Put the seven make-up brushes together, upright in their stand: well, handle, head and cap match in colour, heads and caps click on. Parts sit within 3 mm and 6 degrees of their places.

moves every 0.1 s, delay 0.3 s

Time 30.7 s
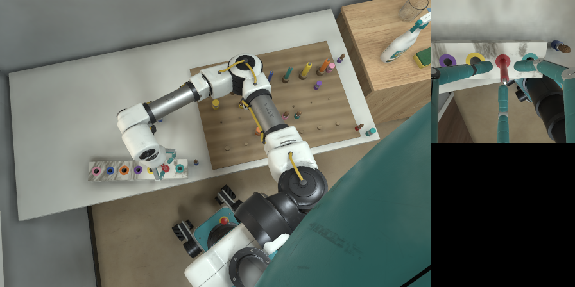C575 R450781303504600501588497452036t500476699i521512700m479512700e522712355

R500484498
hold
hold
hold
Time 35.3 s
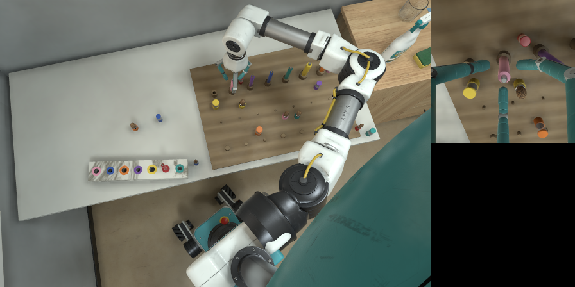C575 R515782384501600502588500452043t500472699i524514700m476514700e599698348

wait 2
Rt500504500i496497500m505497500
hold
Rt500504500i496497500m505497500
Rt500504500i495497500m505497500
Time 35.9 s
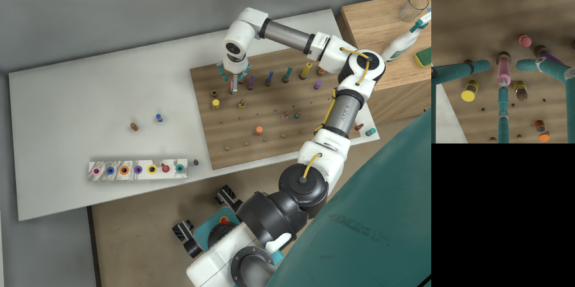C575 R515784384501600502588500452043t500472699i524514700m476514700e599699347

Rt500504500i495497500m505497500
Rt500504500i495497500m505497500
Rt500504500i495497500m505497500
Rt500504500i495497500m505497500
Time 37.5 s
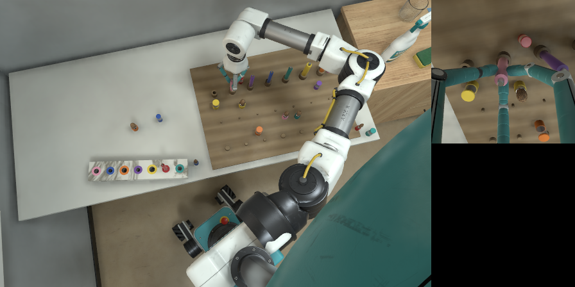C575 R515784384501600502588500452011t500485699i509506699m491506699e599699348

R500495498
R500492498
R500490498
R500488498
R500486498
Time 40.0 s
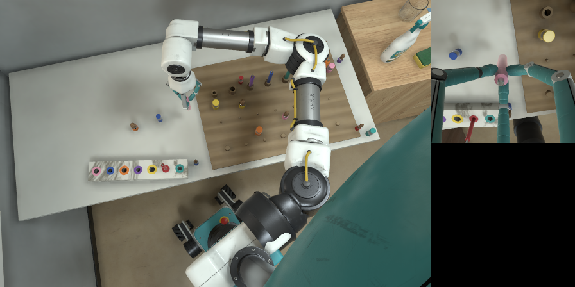C575 R468763354501600502588500452011t500485699i510505699m492506699e555699361

R447497461
R447497462
R446498462
R445499463
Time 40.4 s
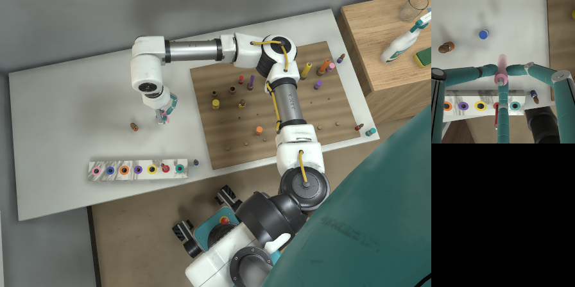C575 R449763342501600502588500452011t500485699i509505699m492505699e534700360

R444500463
R445500462
R446500462
R447500462
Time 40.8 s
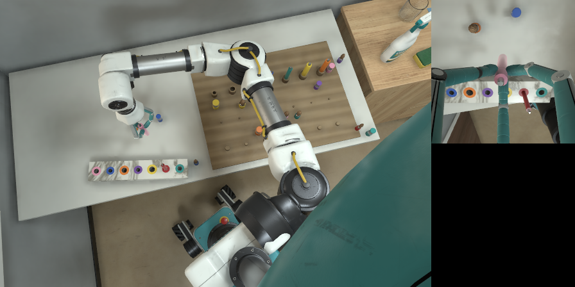C575 R430762330502600502588500452011t500485699i509505699m492505699e514700354

R447500463
R447499463
R447499464
R448501465i477484489m522482488
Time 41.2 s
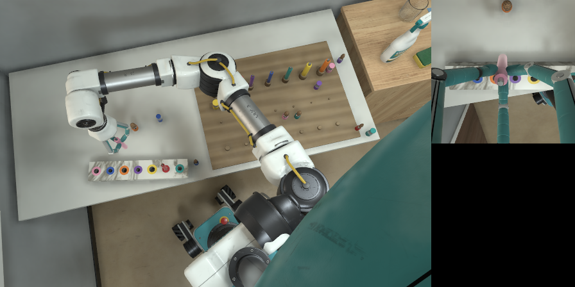C575 R411763318502600502588500452011t500485699i509505699m492505699e495699344

R457509470
R467518477
R481523486
R490522493
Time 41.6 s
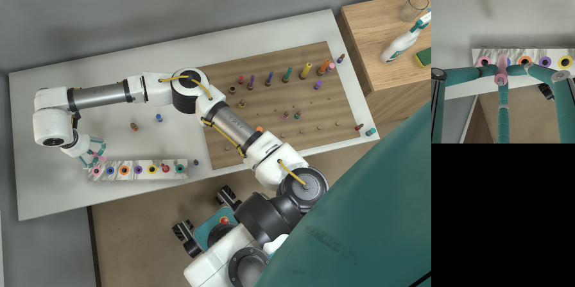C575 R392763306502600502588499452011t500485699i509505699m491505699e478697330

R497514497
Ri479484489
hold
hold
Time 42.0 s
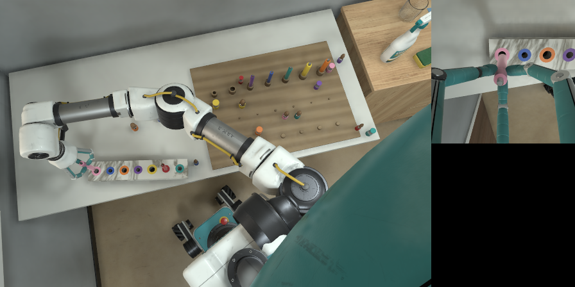C575 R385771302501600502588500452011t500485699i509505699m491504699e474700325

hold
hold
R501500499
hold
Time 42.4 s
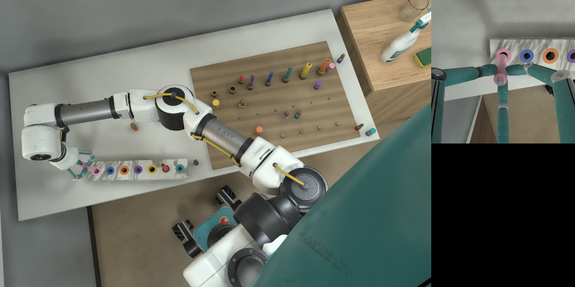C575 R385772302501600502588500452011t500484699i509505699m491504699e474700325

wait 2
R501500498500500501500
R502502497
R503504497501500502500
R503505497
R502506498
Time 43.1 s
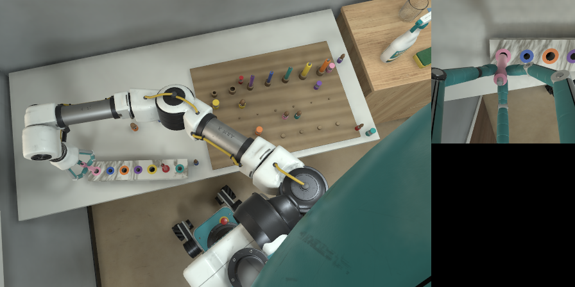C575 R385772302500600502588501452011t500484699i509505699m491504699e475701325

R501507499
R500506499
R500505498
hold
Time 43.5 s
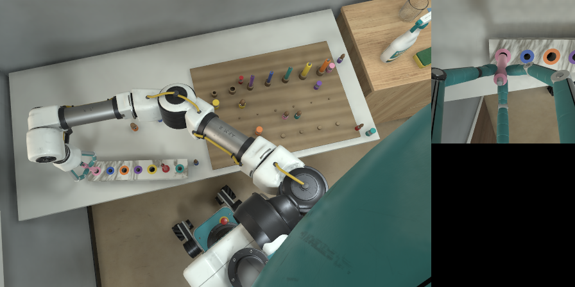C575 R386774301499600503588503452011t500484699i509505699m491504699e476702326

Ri479483489m522483488
hold
hold
hold
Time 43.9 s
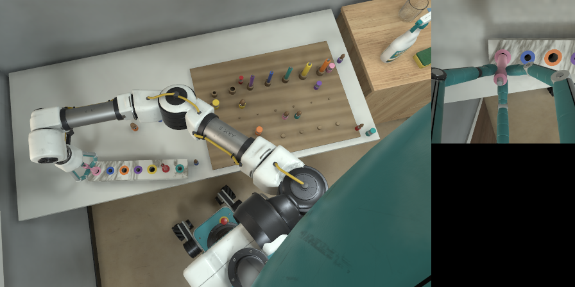C575 R386776301499600503588502452011t500484699i509505699m491504699e476703326

R501500498
hold
hold
hold
hold
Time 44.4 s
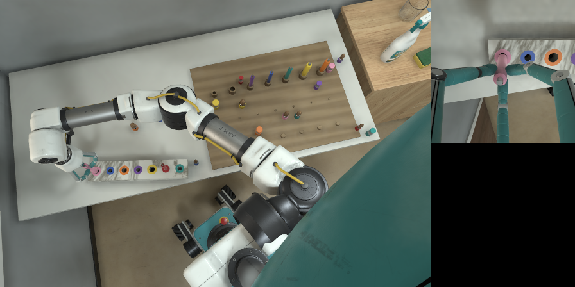C575 R386776301499600503588503452011t500484699i509504699m492504699e476703326

R500499498
R500500498
R500501498
R500502499t500521492m521482488
R500503499
R500503499
R500504498
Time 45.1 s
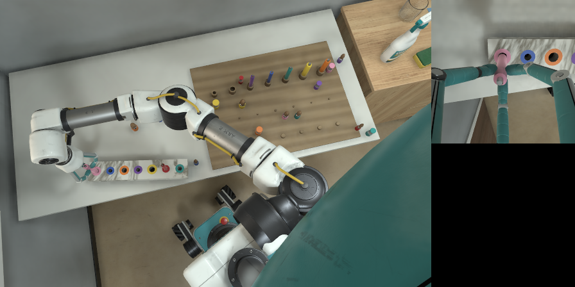C575 R386777301499600503588502452011t500484699i509504699m492504699e476703326

R499506498
R499507498
R500508499
R501507499
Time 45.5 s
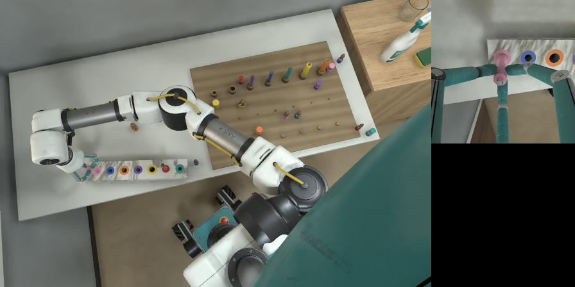C575 R386778301499600503588502452011t500484699i509504699m491504699e476704326

R501507499
R500506499
R500505498
R500503498
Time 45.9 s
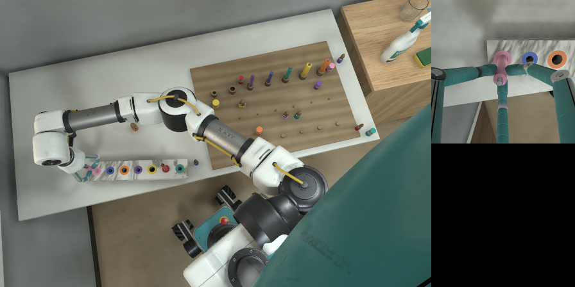C575 R386781301499600503588503452011t500484699i509504699m491504699e476705325

hold
hold
hold
hold
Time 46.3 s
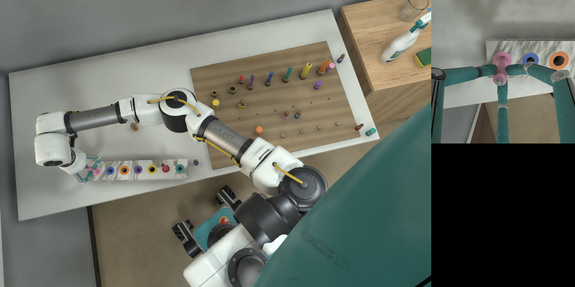C575 R386783301499600503588503452011t500484699i509504699m491504699e476706325

hold
R500499498
Ri480483489m520483489
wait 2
Rt500511496i490491495m510491495
Rt500501500i499500500m500500501
Rt500499500i501501500m499501500
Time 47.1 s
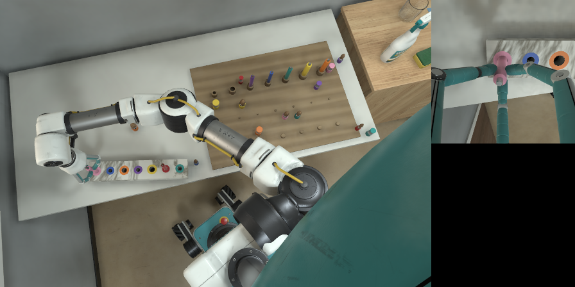C575 R386783301499600503588503452011t500484699i510504699m491504699e476706325

Rt500499500i501501500m499501500
Rt500498500i502500500m499500499
Rt500498500i502501500m498501500
Rt500491500i510506500m489506500
hold
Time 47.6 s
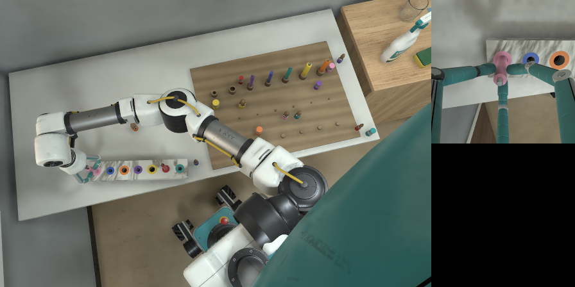C575 R386783300499600503588503452016t500481699i512506699m490506699e476706325

Rt500495500i507505500m492505500
Rt500501500
R500498499m499501500
R500496499
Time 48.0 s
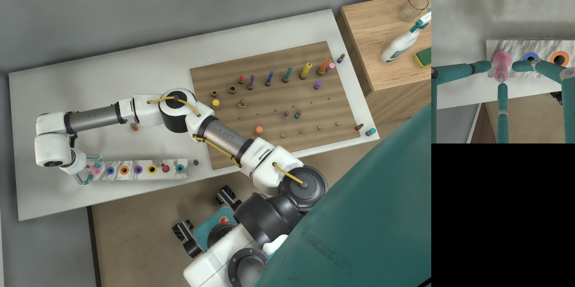C575 R386783300499600503588503452037t500473699i521511699m479511699e476706325

R499493499
R499490498
R499486498
R500483499
R501480499
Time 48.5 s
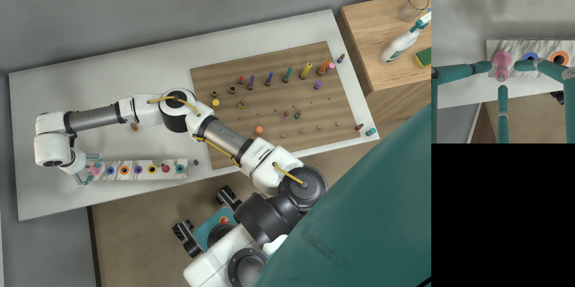C575 R386782301499600503588503452037t500475699i521512699m478512700e476705325

R501478499
R501481499
R500487498
hold
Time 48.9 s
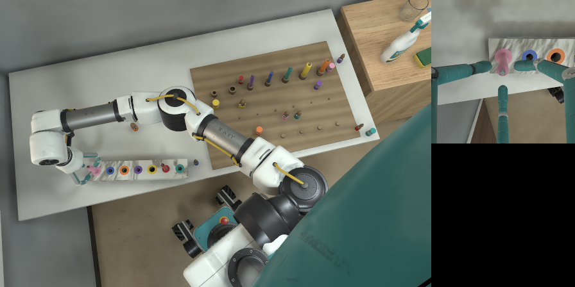C575 R386776301499600503588503452037t500475699i521512699m478512700e476702326

hold
R500499499
hold
R501496500
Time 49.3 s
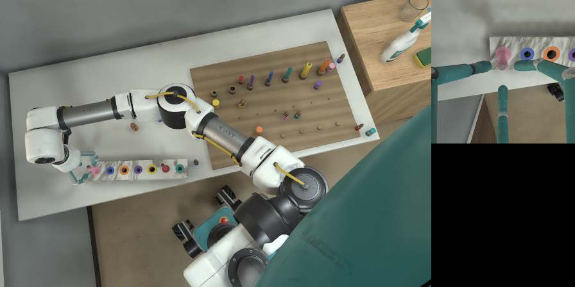C575 R386772300499600503588503452037t500475699i521512699m478512700e475701326

R502489501
R508483504
R517479510
R530482518t500498500i502501500m498501500
R542488525
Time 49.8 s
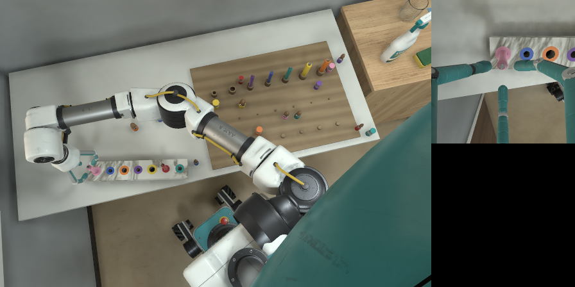C575 R386770301499600503588503452037t500475699i521512699m478512700e476699327

R550495530m499501500
R554498533
R555500534
R555500534
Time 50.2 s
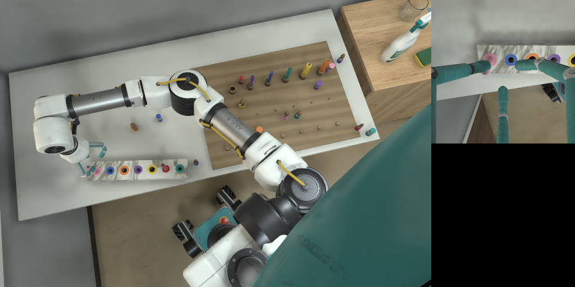C575 R399765308498600504588503452041t500473699i523513699m477513700e487698338

R556500533
R556500532
R556500532
R555499532
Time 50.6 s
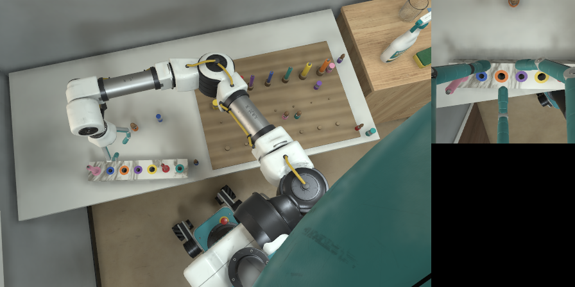C575 R418765320498600503588503452041t500473699i523513699m477513700e506700351

R554498532
R553498532
R554499532
R554500532500500498500
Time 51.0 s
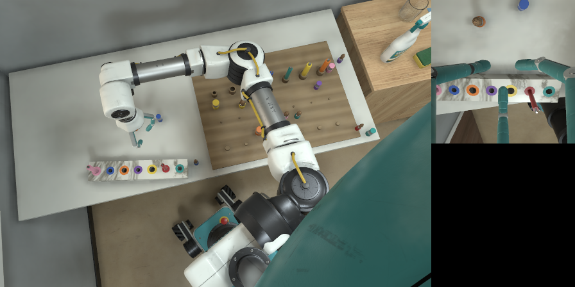C575 R438765331498600503588503452041t500473699i523513699m477513700e526700358

R555500532
R555499532
R555498533
R554498533
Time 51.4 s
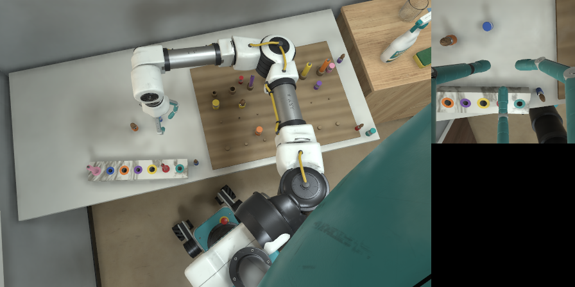C575 R457766342499600503588502452041t500473699i523513699m477513700e547700361

R553498533
R552499533
R553499532
R555499532500500499500
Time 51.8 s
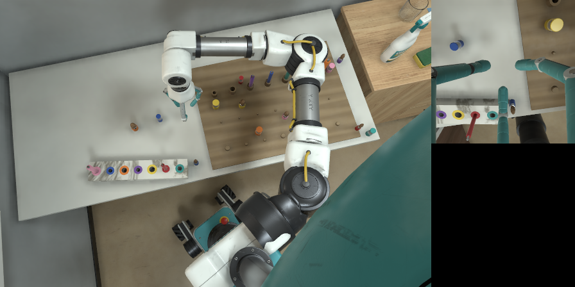C575 R476765354499600503588502452041t500473699i523513699m477513700e568698360

R556498531
R556498531
R556498532
R555498533
